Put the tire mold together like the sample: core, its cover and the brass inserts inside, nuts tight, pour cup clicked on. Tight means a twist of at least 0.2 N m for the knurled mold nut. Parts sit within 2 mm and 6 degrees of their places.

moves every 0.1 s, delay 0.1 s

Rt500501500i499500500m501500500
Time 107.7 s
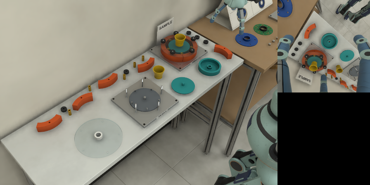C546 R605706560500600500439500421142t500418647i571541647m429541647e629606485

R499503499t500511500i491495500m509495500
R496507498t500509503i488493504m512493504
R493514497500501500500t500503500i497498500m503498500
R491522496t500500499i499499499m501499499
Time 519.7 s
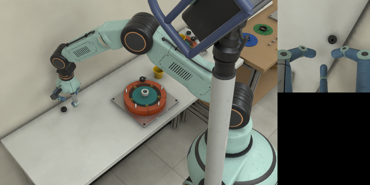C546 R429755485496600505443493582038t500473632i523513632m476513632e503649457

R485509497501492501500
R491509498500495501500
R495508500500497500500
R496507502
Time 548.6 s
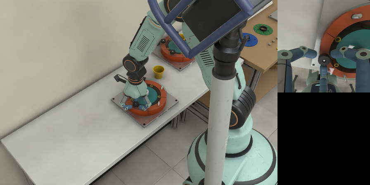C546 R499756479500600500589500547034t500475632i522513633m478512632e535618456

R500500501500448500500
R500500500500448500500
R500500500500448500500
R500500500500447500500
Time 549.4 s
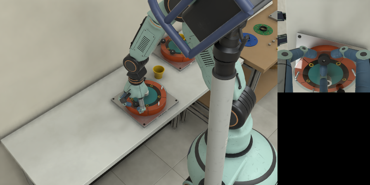C546 R500756479500600500445500584034t500475632i522513633m478512632e535617456

R500500500500448500500
R500500500500448500500
R500500500500447500500
R500500500500448500500
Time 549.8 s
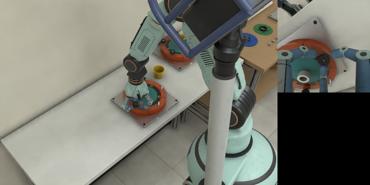C546 R500756479499600500402499520034t500475632i522513633m478512632e535617456

R500500501500448499500
R499500500500447499500
R499500500500447500500
R500500500500448500500
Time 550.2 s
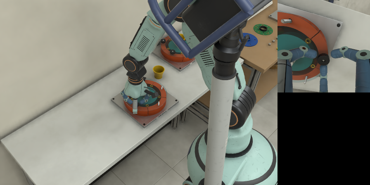C546 R499756479500600500417500444034t500475632i522513633m478512632e535618456

R500500500500448500500
R500500500500448500500
R500500500500448500500
R501500500500449500500
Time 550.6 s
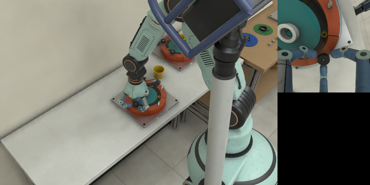C546 R499756479500600500480500402034t500475632i522513633m478512632e535618456

R501500500500451500500
R501500500500461500500
R500500500500472500500
R500500500500486500500
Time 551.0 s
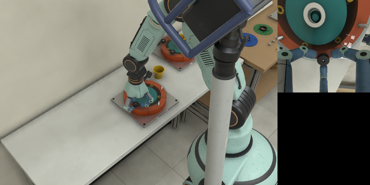C546 R500756479500600500543500410034t500475632i522513633m478512632e535618456

hold
hold
Rt500502501i498498500m502499501
Rt500512501i489494500m510495501
Rt500512500m510494500
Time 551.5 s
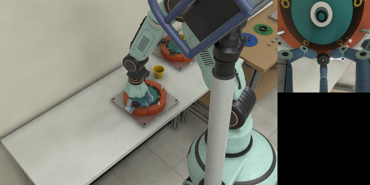C546 R500756479500600500550500413032t500476633i521512633m479512633e535618456

Rt500505499i495497499m505497499
Rt500499497i499499497m501499497
Rt500501496i497497495m504497495
Rt500503496i495497494m506497494
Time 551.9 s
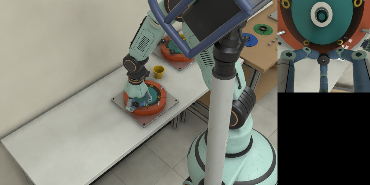C546 R500756479500600500550500413023t500480633i516509633m483510633e535618456

Ri495498496m505497496
Rt500506498i494497497m507496497
Rm506496497
Rt500505498
R500499500500508500500
R500499500500519500500i494496496
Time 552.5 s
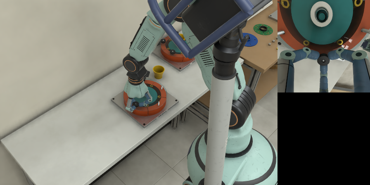C546 R500756479500600500549500413021t500481632i516509632m484509632e535618456

R500499500500533500500
R500499500500544500500
R499499500500550500500
R499499501500552500500
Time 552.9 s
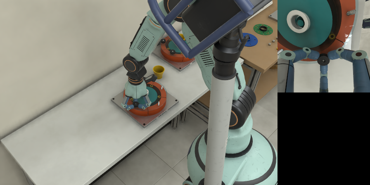C546 R500756479500600500497500400021t500481632i516509632m484509632e535618456

R499499501500553500500
R499499500500553500500
R500499500500552500500
R500499500500552500500i493497496m505495496
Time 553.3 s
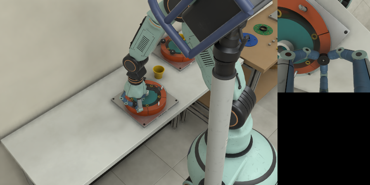C546 R499756479500600500434500425021t500481632i516509632m485509632e535618456

R500499500500552500500
R500499500500552500500
R500499500500553500500
R500499500500553500500
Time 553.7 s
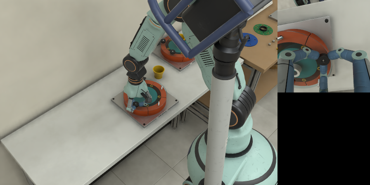C546 R499756479500600500400500503021t500481632i516509632m484509632e535618456

R500499500500552500500
R500499500500552500500
R501499500500552500500
R501499500500552500500
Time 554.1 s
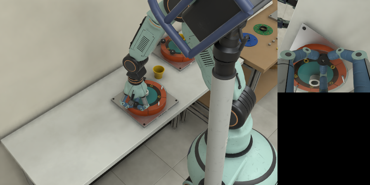C546 R499756479500600500425500566021t500481632i516509632m484509632e535618456

R501499500500552500500
R500499500500552500500
R500499499500553500500
R501499499500553500500
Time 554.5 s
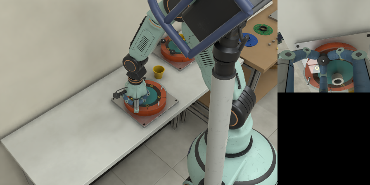C546 R499756480500600500503500600021t500481632i516509632m484509632e535618456

R501500499500552500500
R500500499500552500500
R500499500500553500500
R501499500501552500500
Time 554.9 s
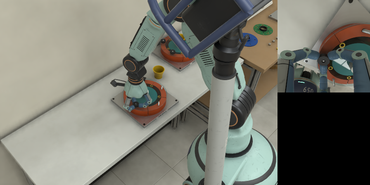C546 R500757479500600500566500575021t500481632i516509632m484509632e535618457

R500499500501552500500
R500499499500552500500
R500499500500544500500
R500499500500534500500
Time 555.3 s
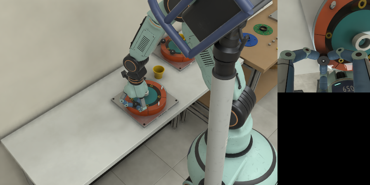C546 R500756479500600500600500498021t500481632i516509632m484509632e535618456

R500499500500521500500i495496497m506495496
R500499500
hold
hold
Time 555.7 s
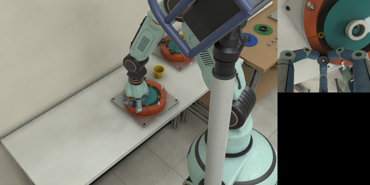C546 R500756479500600500596500474021t500481632i516509632m484508632e535618456

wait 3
R500498500
hold
hold
Rm506496496
Rt500502499i498498498m503498498
Rt500499500i501500500m499500500
Rt500497500i502501500m498501500
Rt500495500i504502500m496502500
Rt500494500i506503500m495503500
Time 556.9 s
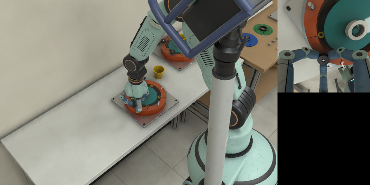C546 R500756479500600500597500474024t500479633i517509633m482509633e535617456

Rt500497500i504503500m496503500
hold
hold
R500500500500492500500
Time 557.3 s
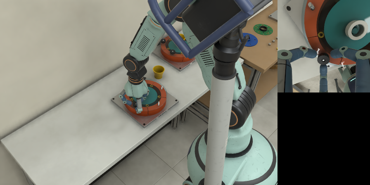C546 R500756479500600500597500474035t500475633i522513633m478512633e535617456

R500500500500481500500
R500501500500468500500
R500501500500456500500
R499500500500450500500
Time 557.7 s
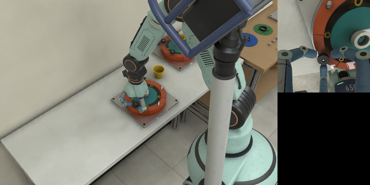C546 R500756479500600500600500510035t500475633i522513633m478512633e535617456

R499500500500448500500
R500500500500447500500
R500500500500448500500
R500500500500448500500
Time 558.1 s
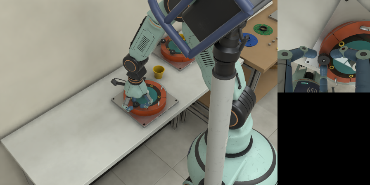C546 R499756479500600500564500577035t500475633i522513633m478513633e535618456

R501500501500448500500
R501500500500448500500
R500500500500448500500
R500500500500448500500
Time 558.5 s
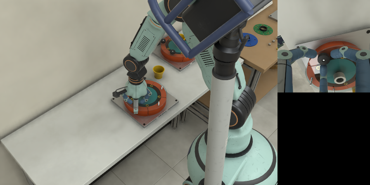C546 R500756480500600500500500600035t500475633i522513633m478513633e535617456

R500500500500448500500
R500499500500448500500
R499499500500448500500
R499500500500447499500
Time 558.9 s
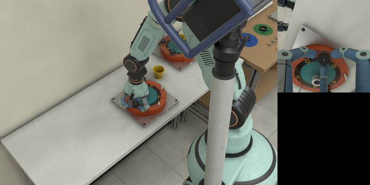C546 R500756479499600500424499565035t500475633i522513633m478513633e536617456

R500500500500447499500
R500500500500448500500
R500500500500448500500
R500500500500448500500
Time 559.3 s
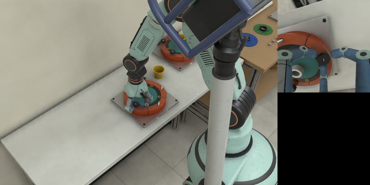C546 R499756479500600500400500491035t500475633i522513633m478513633e535617456

R500500500500447500500
R500500500500448500500
R500500500500448500500
R500500501500448500500
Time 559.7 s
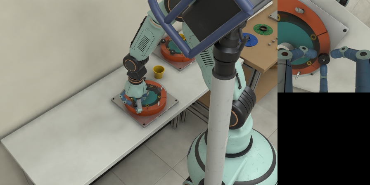C546 R499756479500600500436500423035t500475633i522513633m478513633e535617456

R500500501500448500500
R500500500500448500500
R500500499500448500500
R500500500500456500500
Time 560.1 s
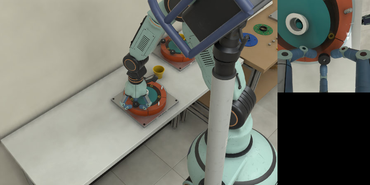C546 R499756480500600500509500400035t500475633i522513633m478513633e535618456

R500500500500466500500
R500500500500480500500
R500500500500492500500
hold
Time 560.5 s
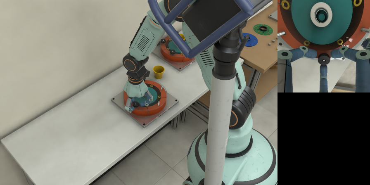C546 R500756480500600499549499413035t500475633i522513633m478513633e535618456

hold
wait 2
R500501500
hold
hold
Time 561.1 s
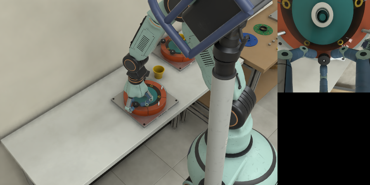C546 R500756480500600499550499413035t500475633i522513633m478513633e535618456

Rt500504500i498499500m503499500
Rt500513500i490494500m511494500
Ri490494500
Rt500501499i497498499m503499499
Rt500499497i498499496m502499496
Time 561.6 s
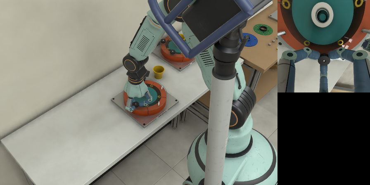C546 R499756480500600500550499413021t500483634i517510634m483510634e535618457

Rt500501496i496497495m505497494
Rt500504497i495497496m506496495
Rt500503498
Rt500504499i494496497m507496497
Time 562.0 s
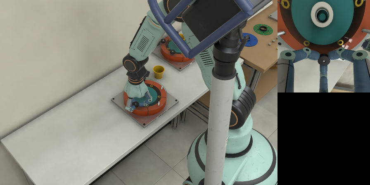C546 R500756480500600499550499413022t500482631i516509632m483509632e535618457

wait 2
R500499500500508500500t500504498
R500499500500519500500
R501500500500532500500
R501500500500544500500
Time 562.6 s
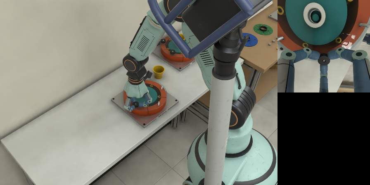C546 R499756479500600500532500405021t500482632i517508632m484510632e535618456

R501500500500550500500
R501500500500552500500
R501500500500552500500
R500500500500552500500
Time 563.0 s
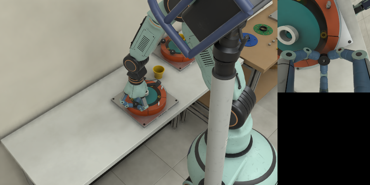C546 R500756479500600500458500409021t500482632i517508632m484510632e535618456

R500500500500552500500
R500500500500552500500
R500500500500552500500i493498496m505495496
R500500500500552500500
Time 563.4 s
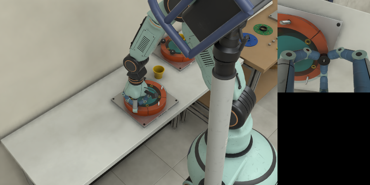C546 R500756479500600500406500465021t500482632i517508632m484510632e535618456

R500499500500552500500
R500499500500553500500
R500499500500553500500
R500500500500553500500
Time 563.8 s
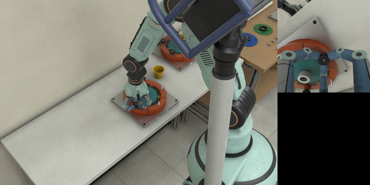C546 R500756479500600500409500541021t500482632i516509632m484509632e535618456

R500500500500552501500
R500499500500551501500
R500499500500552500500
R500499500500552500500
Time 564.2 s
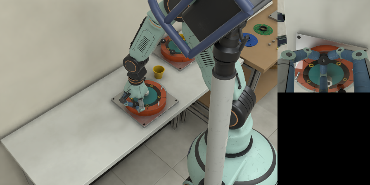C546 R499756479500600500465500594021t500482632i516509632m484509632e535618456

R500499501500552500500
R501499501500552500500
R500500500500553500500
R500500500500552500500
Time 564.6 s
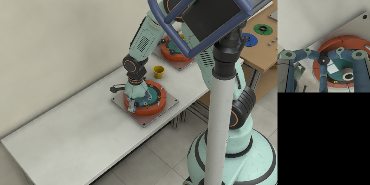C546 R500756479500600500541500591021t500482632i516509632m484509632e535618456

R500499500500552500500
R500499500500552500500
R500500500500552500500
R500500500501552500500
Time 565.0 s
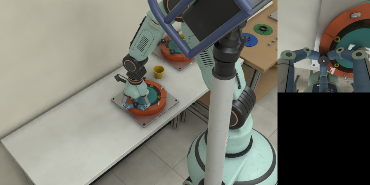C546 R499757479500600500594500535021t500482632i516509632m484509632e535618457

R500499500501545500500
R500499500500533500500
R500499500500520500500
hold
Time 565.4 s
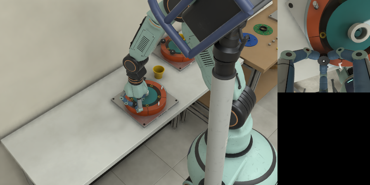C546 R500757479500600500597500477021t500482632i516509632m484509632e535618456

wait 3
Ri494497497m505495496
hold
hold
Rt500503499i496498498m503497498
Rt500501500i499500500m501499500
Rt500498500i501501500m499501500
Rt500496500i503502500m497502500
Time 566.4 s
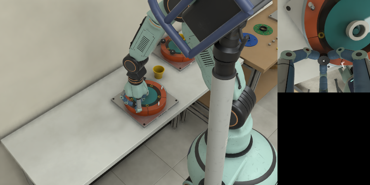C546 R499756479500600500597500474022t500481633i517509633m483509633e535618456

Rt500494500i505503499m495503499
Rt500495500i505503500
Ri503502500m497502500
hold
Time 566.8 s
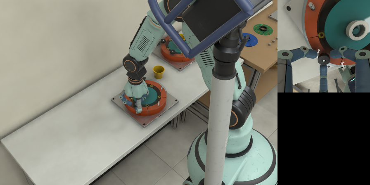C546 R499756479500600500597500474032t500476633i521511632m479511632e535618456

R500500500500497500500
R500500500500487500500
R500500500500475500500
R499499500500462500500
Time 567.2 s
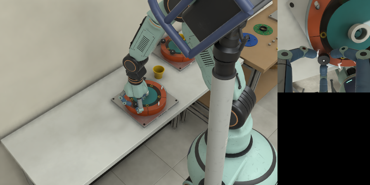C546 R499756479500600500599500487034t500475633i522512632m478512632e535618456

R499499500500452500500
R500500500500448500500
R501501500500447500500
R501501500500448500500
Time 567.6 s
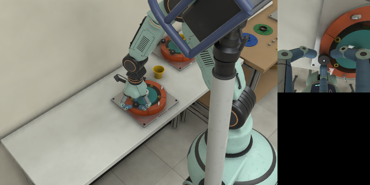C546 R499756479500600500583500555034t500475633i522512632m478512632e535618456

R500500500499448500500
R500500500499448500500
R500500500500448500500
R501500500500448500500
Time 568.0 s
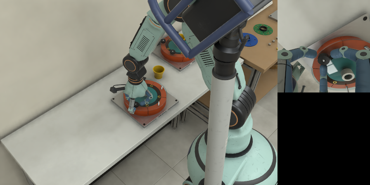C546 R499756479500600500520500598034t500475633i522512632m478512632e535618456

R500500500500448500500
R500500501500447500500
R500500501500447500500
R500500500500448500500
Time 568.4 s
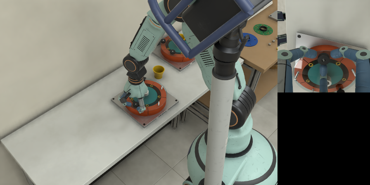C546 R500756480500600500445500583034t500475633i522512632m478512632e535618456

R500500499500448500500
R500500499500447500500
R500500500500448500500
R500500500500448500500
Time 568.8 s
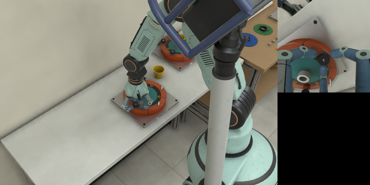C546 R500756479500600500402500520034t500475633i522512632m478512632e535618456

R500500500500449500500
R500500500500448500500
R500500500500448500500
R500500501500447500500
